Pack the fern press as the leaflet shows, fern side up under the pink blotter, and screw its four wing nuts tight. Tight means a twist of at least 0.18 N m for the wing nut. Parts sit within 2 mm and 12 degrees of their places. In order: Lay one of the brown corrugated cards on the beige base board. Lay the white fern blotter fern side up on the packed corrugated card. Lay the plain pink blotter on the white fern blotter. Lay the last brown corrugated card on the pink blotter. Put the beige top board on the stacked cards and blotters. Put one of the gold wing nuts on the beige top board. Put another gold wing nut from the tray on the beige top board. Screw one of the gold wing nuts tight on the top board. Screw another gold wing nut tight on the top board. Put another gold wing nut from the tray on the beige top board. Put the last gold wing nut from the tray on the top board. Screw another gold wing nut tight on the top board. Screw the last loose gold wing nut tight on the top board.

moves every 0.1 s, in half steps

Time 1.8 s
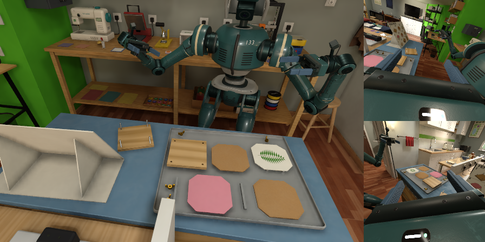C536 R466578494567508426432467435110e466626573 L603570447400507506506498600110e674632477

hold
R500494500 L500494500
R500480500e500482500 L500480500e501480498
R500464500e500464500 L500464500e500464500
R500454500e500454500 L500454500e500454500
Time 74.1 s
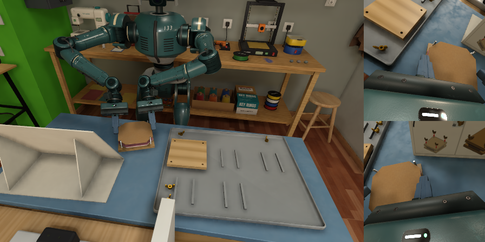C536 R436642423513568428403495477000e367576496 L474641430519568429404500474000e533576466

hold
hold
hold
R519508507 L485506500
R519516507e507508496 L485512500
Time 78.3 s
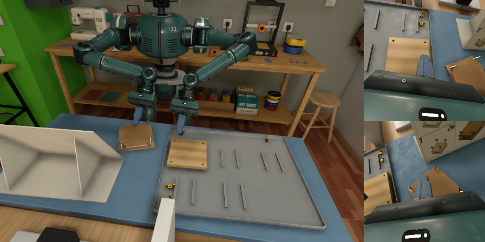C536 R462628423481567428403500526000e400575476 L505628411481567428403500526000e575561485

B496512566
B497510558
B498507545
B499505527
hold
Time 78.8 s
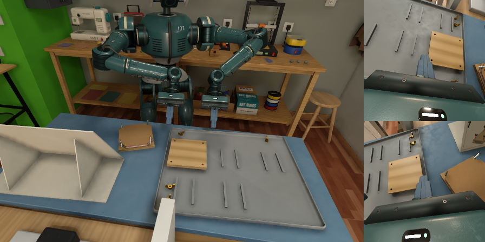C536 R493628424494567426400500508000e422575464 L538628420494567426400500508000e593561506

hold
hold
hold
hold
hold
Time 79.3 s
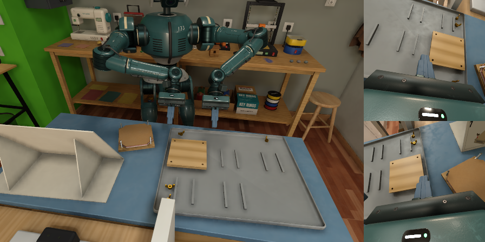C536 R493628424494567426400500508000e422575464 L538628420494567426400500508000e593561506

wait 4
L498500499
hold
hold
hold
R496520474 L493518471
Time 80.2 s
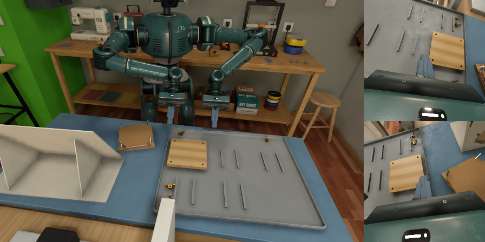C536 R493628424494567426400500508000e422575464 L538628420494567426400500508000e593561506

R491540448 L487536441
R487556431 L481548421500502500500
R489554433 L481546423e440530453
R491544446 L485538438
R494536461500500500500 L489530456
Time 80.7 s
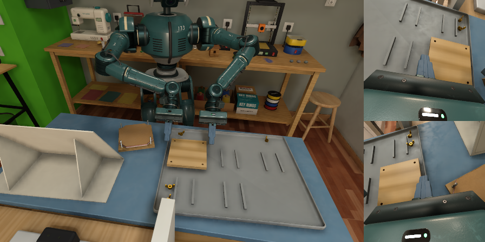C536 R491640409494567426400500508000e423581465 L534638403494567426400500508000e580568496

R496530476 L494528474
R500524484 L498524483
R499520487 L499522487
R501518490 L499518489
R503512495 L495512495
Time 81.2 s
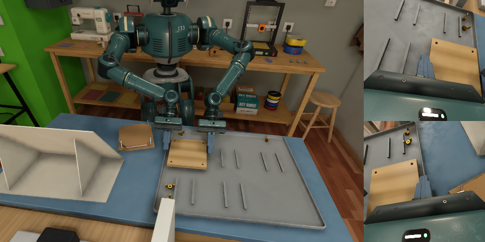C536 R490646404494567426400500508000e425585465 L533645399494567426400500508000e575574494

R509504498 L490504499
R513500499 L489498501
R513500499 L487500501
R515500500 L485500500
R518500501 L479500501
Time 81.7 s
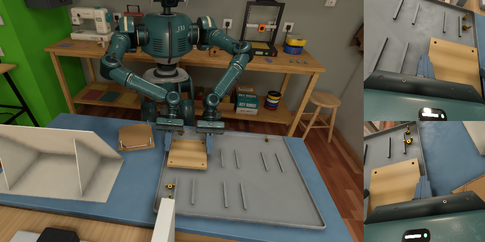C536 R491647404493567426400499509000e427585465 L532645398495567426400501507000e574574493

L479500503
R518500503
hold
hold
R515494504 L479494503
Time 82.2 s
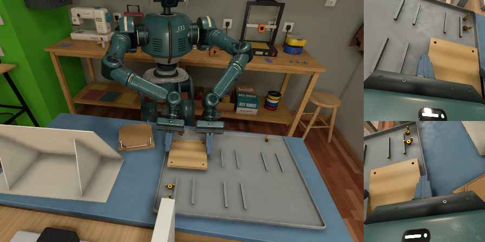C536 R492647403491567426401498510000e428585465 L532645398496567426400502506000e574575493

R515484504499496496500 L480486505
R518468511 L480470511e508472502
R517456523 L482458522
R519454544e491472496 L485456544
R520460565 L485464564
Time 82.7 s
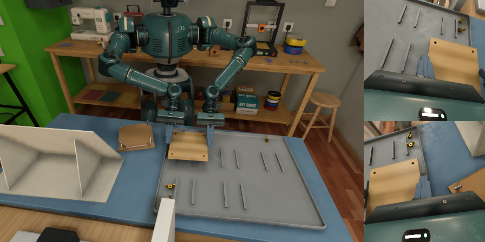C536 R492639409491567426401498510000e426581465 L532637404497567426400502506000e578568495

R521474584 L487476583
R521484592 L486486593501504504500e551488536
R516492581501488496500 L483492591501498504500e536490528
R509492560501480496500 L475494580501490504500
R499494537501472496500 L467496570501480504500
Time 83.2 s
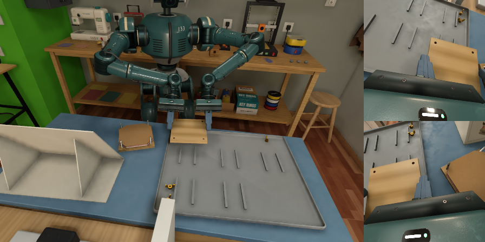C536 R492637428496567426400498503000e422580465 L533634425502567426400502499000e589566502

R496492522499466496500 L462494560501474504500
R494494517499462496500e440478507 L458494559499472504500
R494492517501462496500e435476510 L456494559499472504500
R495492517501460496500 L456492557498470506500
R497494520501460496500 L456494557500470506500
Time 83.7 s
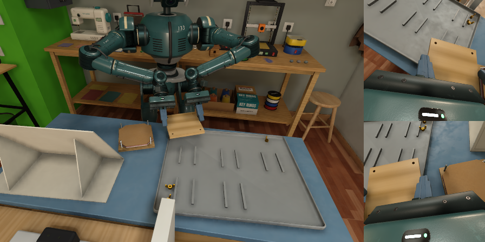C536 R487636431518567428404498474000e407576467 L526633440523567429405502470000e582568497

R499494520501460496500 L456496557499470504500e446514467
R500492523501462496500 L457494555499470504500e438512467
R503492521502468494500 L460494543499476504500
R505494520502474494500 L468496529499482504500
R511494515 L478496513
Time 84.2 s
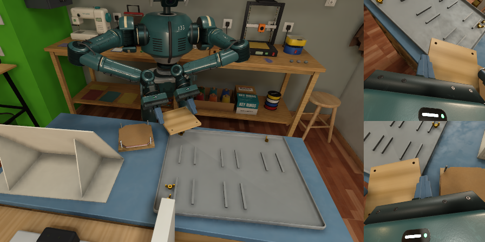C536 R484635434535567435412498452000e394573472 L520633451539567437414502449000e570572491

R513496514501490496500 L484498504
hold
L488498497
R514496510
B500499499
B499496490
B498491473
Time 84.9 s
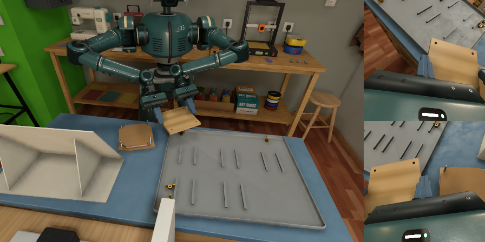C536 R483635434535567435413498451000e392573473 L519633452540567437414502448000e568572490

B497484455
B496479441
B496477435
B495478435
B496480444
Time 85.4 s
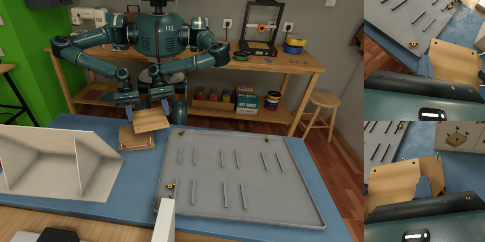C536 R446635437521567429405498470000e365573493 L485633447526567430406502467000e541572475

B497485457
B499492476
hold
hold
hold
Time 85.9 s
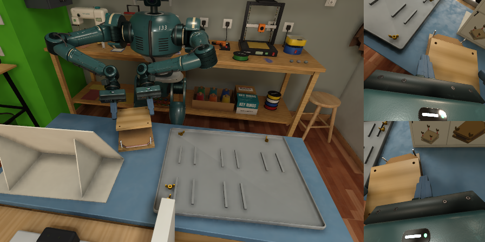C536 R431635440515567427402498478000e356573503 L471633447520567428403502475000e529572470

hold
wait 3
R519496507 L486496498
hold
hold
hold
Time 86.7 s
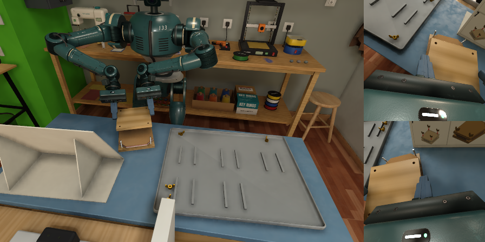C536 R432635440515567427402498478000e356573503 L471633447520567429403502475000e529572470

R524498488499494496500 L489500480498502506500
R528500466499494498500 L494504461497502505500
R533500451499492498500 L500506446497502505500
R534500447499492498500 L501504442496502507500
R532500448e531496475 L500502444
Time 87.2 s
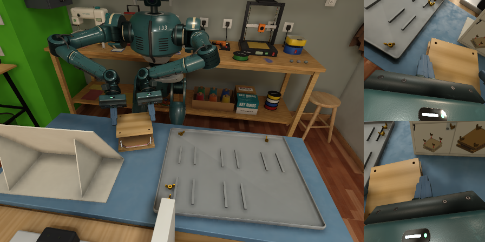C536 R434636429515566427403496477000e360573499 L473634436521566428404501473000e532572470

R530502458499494498500e531496477 L498504452e508498502
R526498478 L494500469497502505500
R522496495499494496500
hold
hold
hold
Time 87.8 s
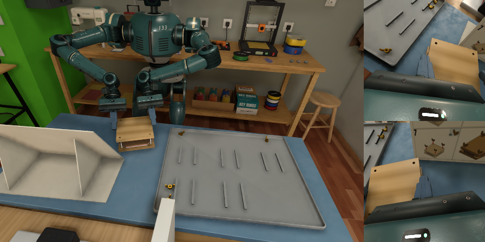C536 R435636423515566426403496476000e364573496 L474635431521566427404500472000e533572471

R519498505 L488496499
R522498504501492496500 L488498499
R522500504 L488500499
R519502505 L488502499499502504500
R519504507 L488502499
R519506507 L485504500
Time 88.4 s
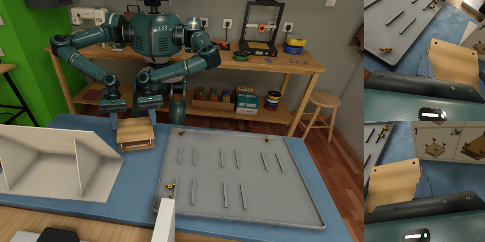C536 R436637423516566427403496475000e364573496 L475636431521566428404500471000e533573471

R519506507 L486506498
R519506507 L486506498
hold
R519500507 L487498501
hold
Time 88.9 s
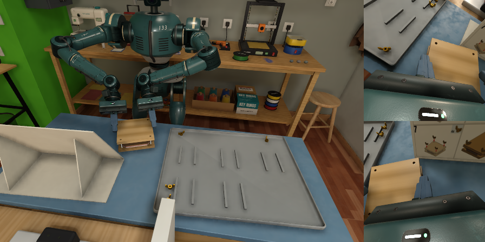C536 R436639423516566427403496475000e365574496 L475638431522566428404500471000e533574471

hold
hold
R519506507 L486506498
R519514507 L486514498
R519516507 L485516500
R519514505 L485512500
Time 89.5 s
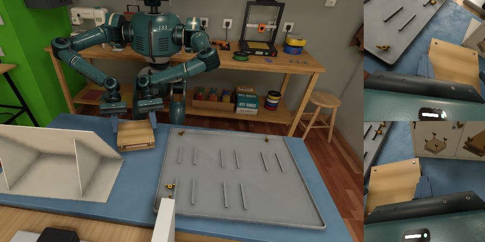C536 R436641423516566427403496475000e365576496 L475641431522566428404500471000e532576471

R519510507 L487508501
R519506507 L488506499
hold
hold
R510500503 L495498503
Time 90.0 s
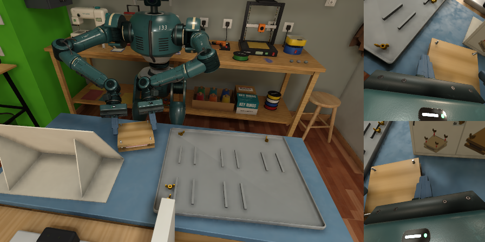C536 R436643423516566427403496475000e365578496 L475642431521565427404500471000e532577471

R501500502 L503498505
R494498500 L509498504
R490498497 L514498504499502502500
R490496497e495494503 L512496503
R492494498e495490503 L507494504
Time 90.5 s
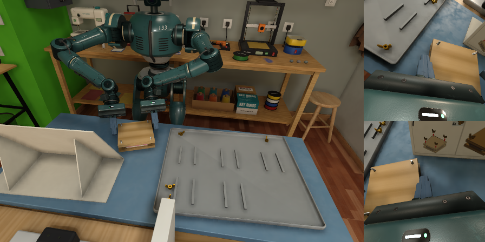C536 R435643423519566427404497473000e363577497 L477642432519566427404498473000e536576471

R495484503e495488503 L503484503
R496474507500502500514e493480502 L500476506500500500514
R494462515500504500507 L501464513500502500507e510480501
R489456526501506498510 L504454516500506500510e516468502
R481452542501514498500 L513452520501514498500
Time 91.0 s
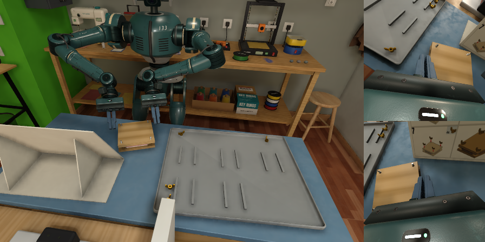C536 R433635426517566427403498475010e360571499 L478634434517565426403498475007e538571471

R472460561501522498506 L522462526502522499509
R467458572501526498500 L529462530502526499500
R464458575502528499506 L531462531502528499506
R463458579502530499500 L531462533501530498500
R464460575502530499500e483480518 L531464533501528498500
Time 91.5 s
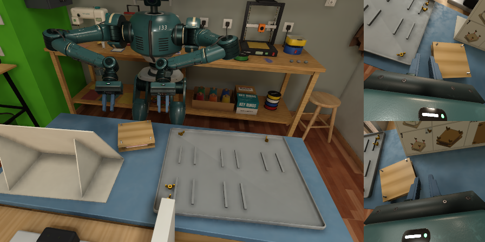C536 R425625442504566425400499495022e353569505 L484625441503566425400499495022e555563477

R469468562501524498500 L526470527502522499500
R478476546500518500500 L518476517502516499500
R488488524500510500500 L510488509
R496496507 L503498503500504500500
hold
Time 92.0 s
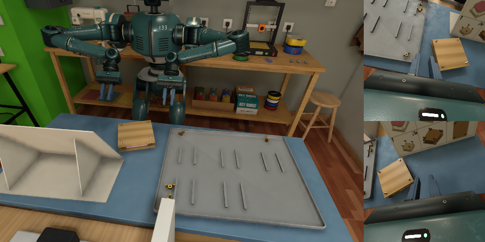C536 R419619454492566426401500510022e351566508 L489619446492567426401500511022e565560483

R500500500
hold
hold
hold
R502500499 L502500499
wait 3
B500501501
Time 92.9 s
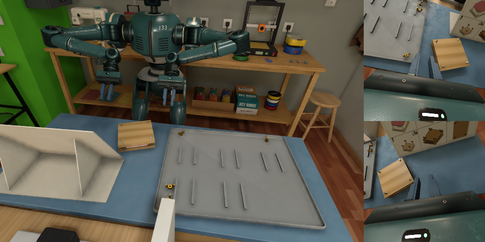C536 R419619454492567426401500510022e351566508 L489619446492567426401500511022e565560483

B504505510
B510512525
B516521542
B521528555
B523532562
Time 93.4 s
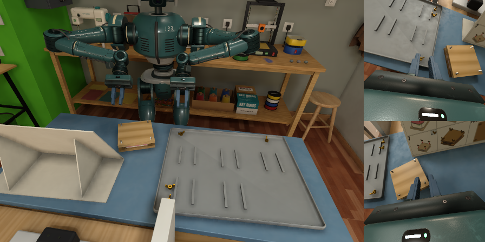C536 R434619445499567425400500502022e365566489 L504619443498567426400500502022e580560488

B524533564
B522531561
B518525550
B513517535
B506508517
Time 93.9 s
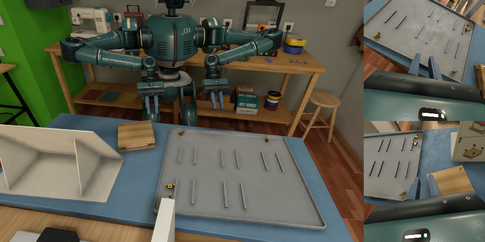C536 R477619429514567427402500480022e395566460 L546619442514567427402500481022e607560500

hold
hold
hold
hold
hold
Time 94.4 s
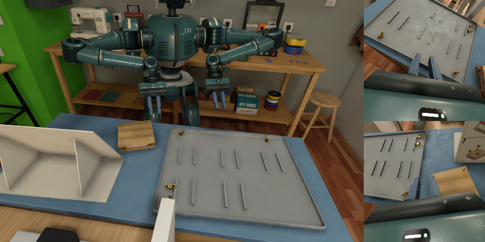C536 R478619428515567427402500480022e396566459 L546619442515567427402500480022e608560501

hold
R504506501504492509500 L511506499506500502500
R510512503508480519500 L524512496512500501500
R518518503513468530500 L537518491518502503500
R522522504517460539500 L546524491524502504500
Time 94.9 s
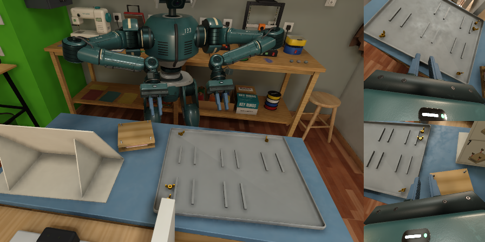C536 R480621429516572433406490467022e398564458 L551621441514572432402501481022e610560504

R524524504518456544500 L552526491528502505500
R523524506518454542500 L552526491528502503500
R523524506519450540500e536472489 L552524491528502503500e511492520
R523524506520448536500e536476489 L552524491526502505500e506494516
R523524506520448534500e538482489 L552524491526502505500
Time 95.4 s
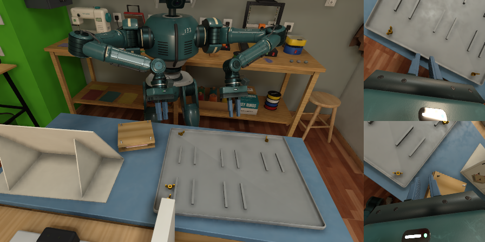C536 R486628430512587452437469429022e407558455 L564627439510587451401501483022e614559511

R523524506521448532500 L554526491528502505500
R523524506520446528500 L552522491528502505500
R521524507520444526500 L552520491526502505500
R523524508521442522500 L550516492526502503500
R523524508522442520500 L551514493526502503500
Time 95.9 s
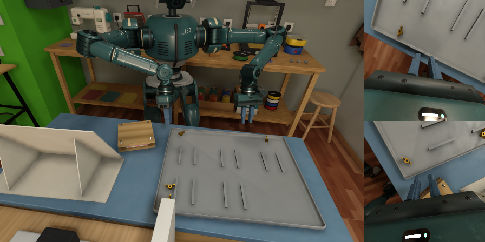C536 R492634432507596474486475404022e416557452 L578633436505596473401501485022e615560511

R523524506524440519500 L552514491528502505500
R523524506522442518500 L556516492528502505500
R527526507521446514500 L561526489524502504500
R530528506518454511500 L568534487520502503500
R526526503514464508500 L564538486514502502500
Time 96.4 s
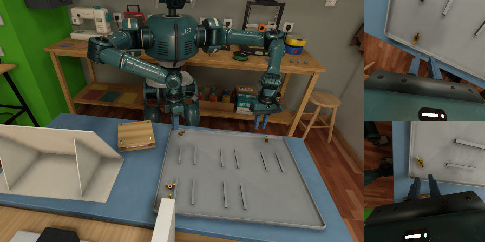C536 R499640434501600496536495407022e427562449 L593639433501600496401500487022e612564505

R522520504509476504500 L549530488510500503500
R512510501 L526518494
hold
R500500500
hold
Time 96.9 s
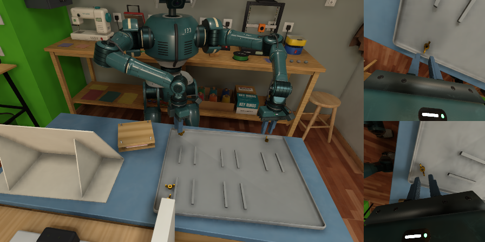C536 R502643435500600500546500411022e431565449 L599643432500600500401500487022e610567503

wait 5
R498500499 L498500499
R496500499
hold
hold
hold
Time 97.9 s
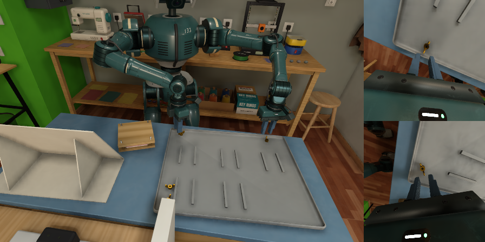C536 R501643434500600500546500411022e430565449 L599643432500600500401500487022e610567503

L504500491501526498500
R501502502500498500500 L506500483501548498500
R507510506502488501500 L505502483500538500500
R514518510502480501500 L501504488
R516520510500484500500 L499510487500502500500
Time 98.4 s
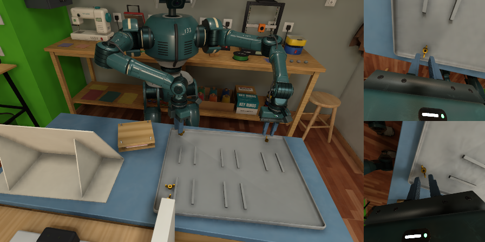C536 R502645435500600501552501415022e432566448 L600644429500600500401500510022e608568501

R514520508 L498516483
R509522504 L498522485
R503522503 L500524492e491508487
R499520502 L501522498e494504492
R500518500 L500516500
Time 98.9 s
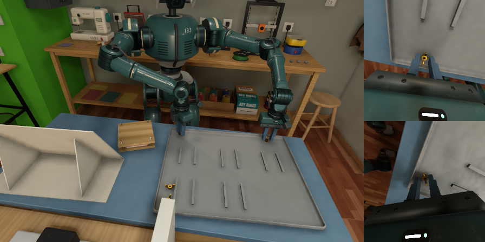C536 R504650437500600500554500416022e434569448 L600649426500600500401500510022e605570497

hold
R500504500500498500487 L500504500500500500487
hold
R501502498500500500500 L500500500
hold
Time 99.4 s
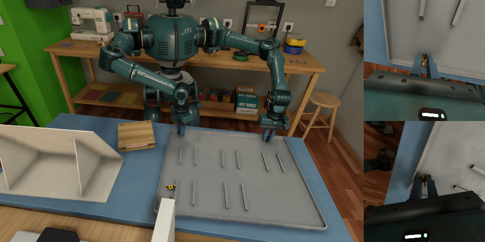C536 R504651437500600501555501416014e435570448 L599650426500600500401500510014e605571497

hold
R501502498500500500495 L502500501500500500495
hold
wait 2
R501494498 L500492500
R501484498 L500482500
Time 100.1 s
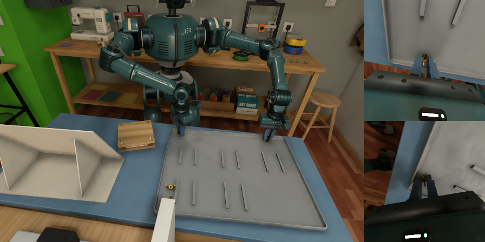C536 R504651437500600501555501417014e435570448 L600649426500600500401500510014e605570497

R500466500e496474501 L500466500
R499456502 L496458499500498500500
R496466499500496500500 L482462497500484500500
R494484498500488500500 L467474493500468500500
R488492499500480500500 L443478489500448500500
